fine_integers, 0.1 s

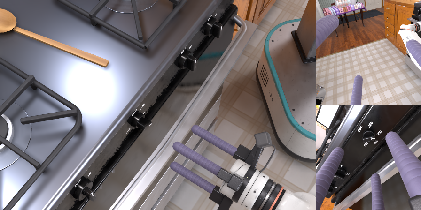R 415 -669 841, -70 -72 0, -71 69 -10, 76. L 573 16 1043, 48 -87 -7, -87 -49 7, 116. Camera 728 -753 1622, -46 6 -88, 18 98 -3
41485,-66897,84089,5504,-15147,7049,7555,57263,1633,104307,16514,-9003,14767,11600

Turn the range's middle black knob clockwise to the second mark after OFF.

done
